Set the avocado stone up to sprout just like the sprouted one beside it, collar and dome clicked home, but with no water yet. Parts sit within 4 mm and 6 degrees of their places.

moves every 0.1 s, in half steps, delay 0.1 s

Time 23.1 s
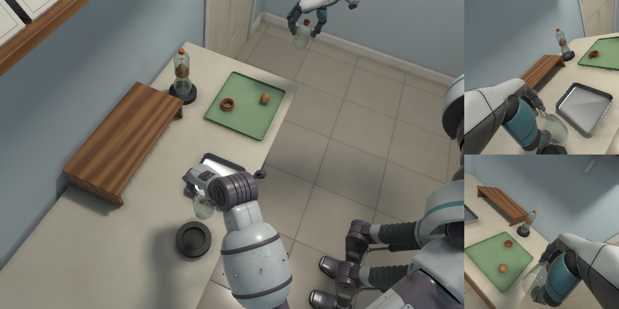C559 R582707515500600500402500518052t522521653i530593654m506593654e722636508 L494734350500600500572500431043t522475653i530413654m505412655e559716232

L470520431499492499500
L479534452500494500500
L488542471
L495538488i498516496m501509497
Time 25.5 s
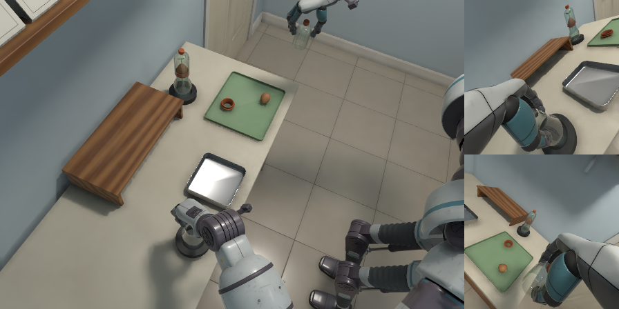C559 R583707515500600500402500518052t522521653i530593654m506593654e722635508 L490753339500600499575500434043t522477653i529414654m506413654e567717224

L499504501
L499506501
L500506500
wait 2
L500508500t501481497i500511498m500506499
Lt500494499i500504499m500502499
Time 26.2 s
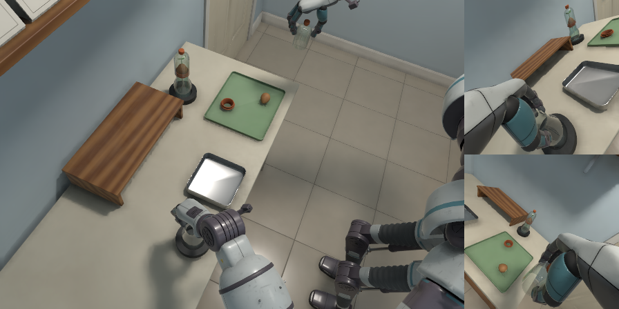C559 R583707515500600500402500518052t522521653i530593654m506593654e722635508 L490753339500600500575500434044t521478653i530414654m506412654e567717224

Lt500501500i500499500m500499500
hold
Li500499500m500499500
Lt500501500i500499500m500499500
Lt500502500i500497500m500497500
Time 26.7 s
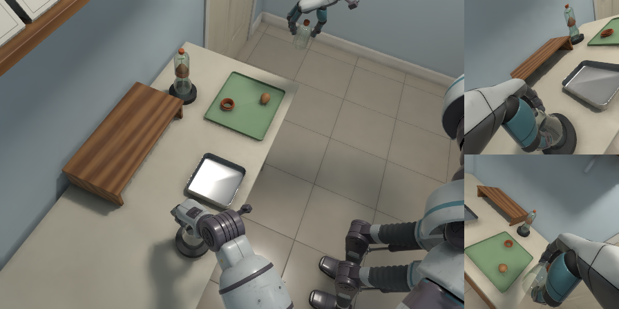C559 R582707515500600500402500518052t522521653i530593654m506593654e722636508 L490754339500600499575500434047t521479653i530412654m506411654e568717224

Lt500506500i500491500m500491500
Lt500508500i500488500m500489500
Lt500509500i500487500m500488500
Lt500510500i500488500m500489500
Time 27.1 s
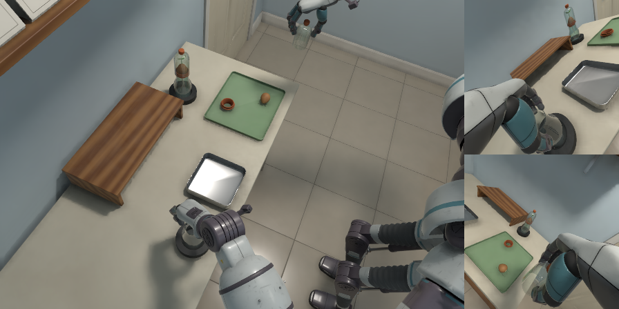C559 R583707515500600500402500518052t522521653i530593654m506593654e722636508 L490754339500600500575500434069t521488653i530398654m506398654e568717224

Lt500506500m500492500
Lt500503500
hold
Li500499500
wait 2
L500490500
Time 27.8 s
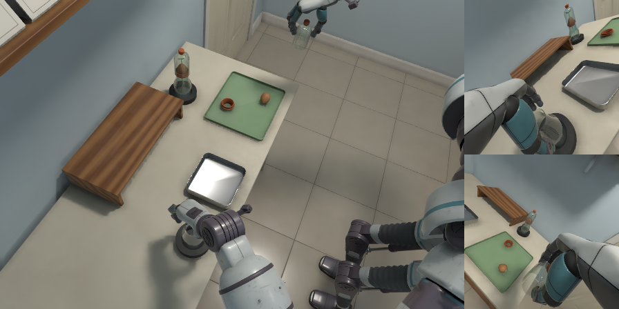C559 R583707515500600500402500518052t522521653i530593654m506593654e722635508 L490754339500600500575500434080t521493653i530392654m506392654e568717224

L500480500
L500466500e491482498
L500458500
L499452499
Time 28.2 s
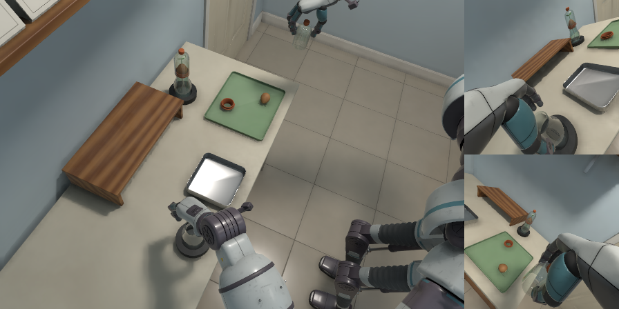C559 R582706515500600500402500518052t522521653i530593654m506593654e722635508 L490748339500600500575500434080t521493653i530392654m506392654e566714224

L500456500
L499462501
L499474501
L500486500
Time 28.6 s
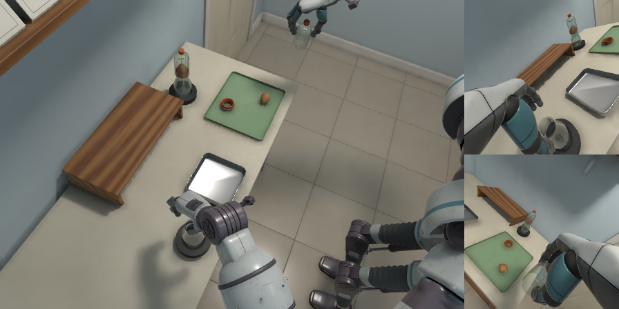C559 R583707515500600500402500518052t522521653i530593654m506593654e722635508 L490740339500600500575500434080t521493653i530392654m506392654e564712224

hold
hold
hold
L502502513
L505502528500502500500
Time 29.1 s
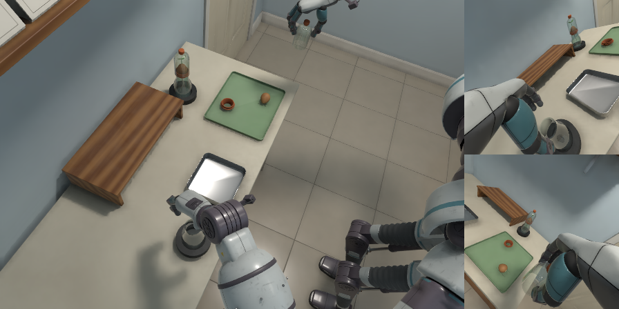C559 R583706515500600500402500518052t522521653i530593654m506593654e722635508 L490740341500600500575500434080t521493653i530392654m506392654e564712225

L510504546500504500500
L511506560500506500500
L515508577500508500500
L515508588500508500500
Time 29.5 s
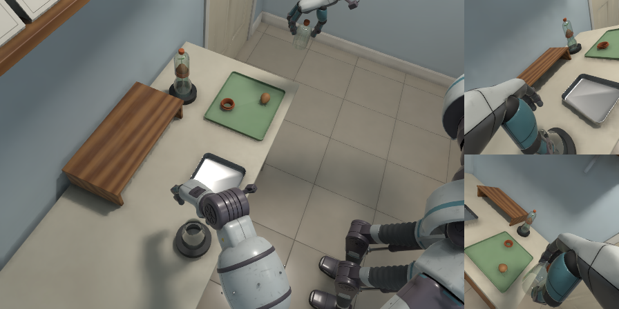C559 R583707515500600500402500518052t522521653i530593654m506593654e722635508 L493741354500600500572500430080t521493653i530392654m506392654e559718234

L517508595500508500500
L519508597500510500500
L519508597500510500500
L519508597501508501500
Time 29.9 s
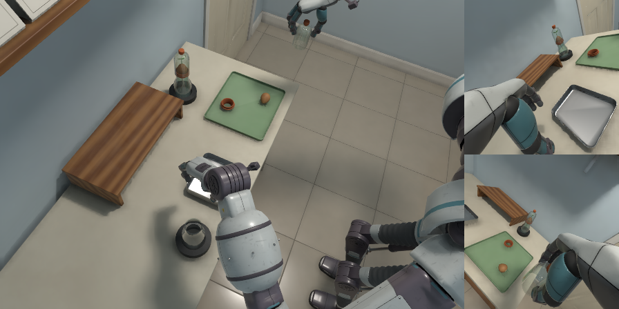C559 R582707515500600500402500518052t522521653i530593654m506593654e721635508 L496743372501600499568499426080t521493653i530392654m506392654e552726252

L519506597501508501500
L519506597501510501500
L519506597500510500500e477512581
L520508595500508500500
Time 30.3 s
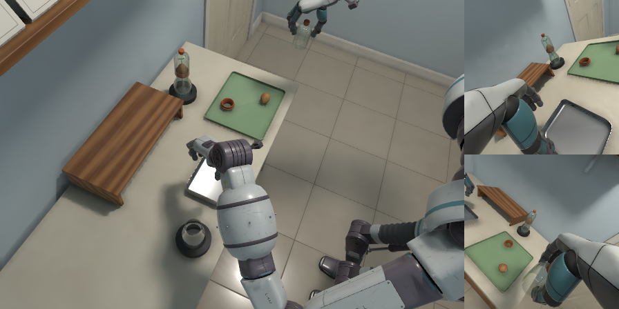C559 R583707515500600500402500518052t522521653i530593654m506593654e721635508 L500744395501600499562499422080t521493653i530392654m506392654e548730269

L519508594501508501500
L520508595501510501500
L519508597501510501500
L519508597501508501500
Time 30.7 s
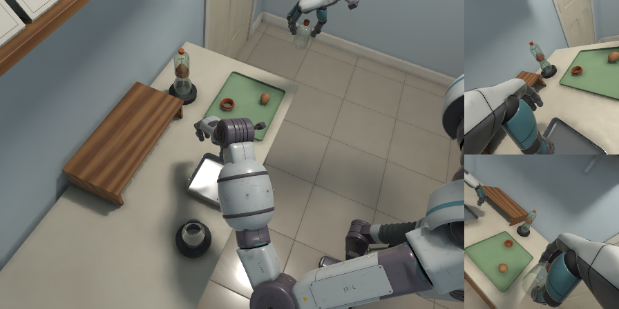C559 R583706515500600500402500518052t522521653i530593654m506593654e722635508 L504746413500600500557499418080t521493653i530392654m506392654e545732287

L519508597500508500500
L520506595500510500500
L520508595501510501500
L519510594501508501500e498494578
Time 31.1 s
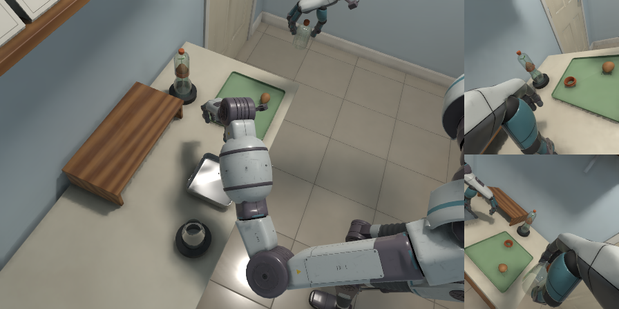C559 R582707515500600500402500518052t522521653i530593654m506593654e721635508 L508747433501600499552499414080t521493653i530392654m506392654e544732306

L517508595501508501500e499490579
L517506595501508501500e504488581
L517508595501510501500
L517510595501510501500
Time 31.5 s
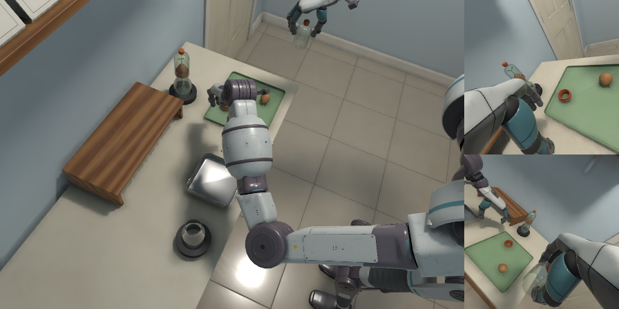C559 R582706515500600500402500518052t522521653i530593654m506593654e722635508 L511749453501600499546499411080t521493653i530392654m506392654e544729323

L519518594501508501500
L520528592503506500500
L519542584503506500500
L517552574501504501500
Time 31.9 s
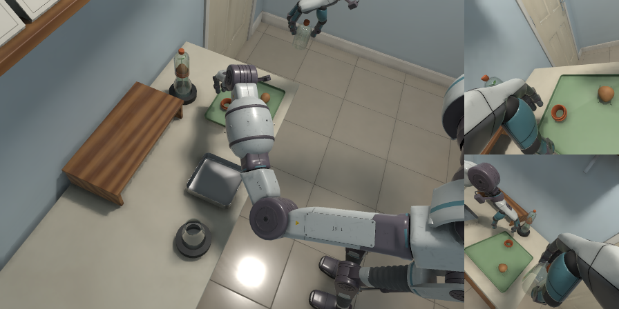C559 R583707515500600500402500518052t522521653i530593654m506593654e722635508 L516755472501600499541499409080t521493653i530392654m506392654e548728340

L515558556
L511556539
L506546524
L504532514
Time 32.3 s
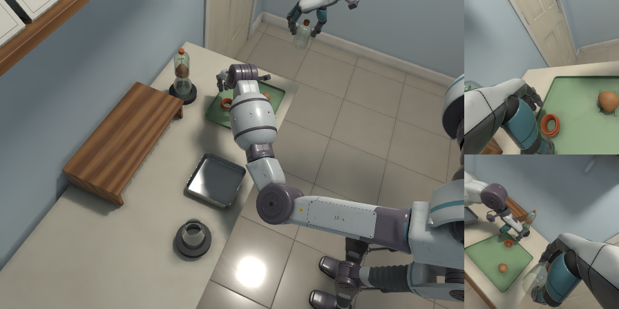C559 R583707515500600500402500518052t522521653i530593654m506593654e722635508 L518766482501600499540499409080t521493653i530392654m506392654e553729348

L502518507
hold
hold
L500500500
Lt500498500i500503500m500502500
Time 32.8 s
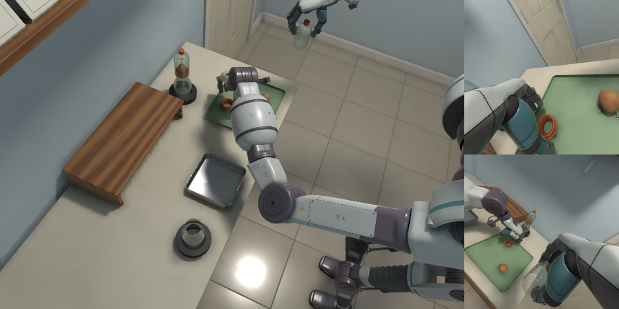C559 R583707515500600500402500518052t522521653i530593654m506593654e722635508 L518768483500600499541499409080t521492653i530392654m506392654e554730349

L500502500t500495500i500504500m500504500e496498496
L500506500t500494500i500504500m500502500e496498496
L500512500t500499500
L500514500t500499500i500502500m500500501
L500520500i500501500m500502500
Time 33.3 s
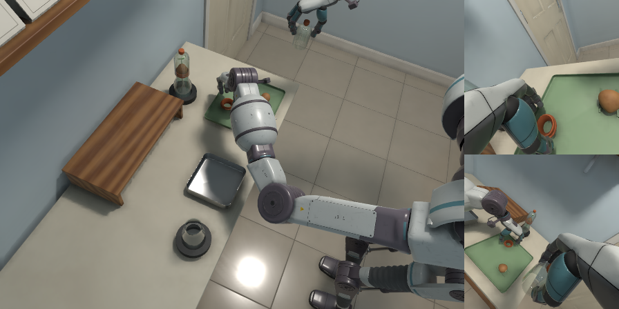C559 R583707515500600500402500518052t522521653i530593654m506593654e722636508 L518770483500600499541499409073t521488653i530396654m506395654e554730348

L500522500m500502500
L500522500
L500518500
L500514500
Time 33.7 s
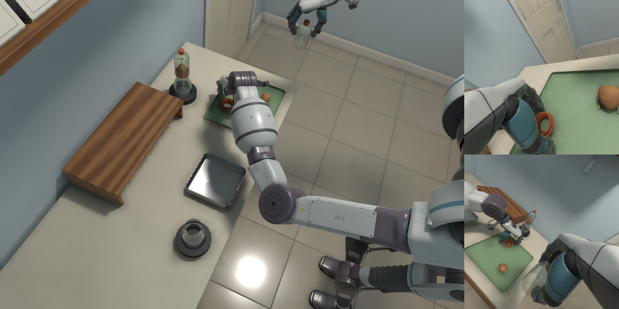C559 R583707515500600500402500518052t522521653i530593654m506593654e722636508 L518774483500600499541499409071t521488653i530397654m506396654e555732348

L500510500
hold
hold
hold
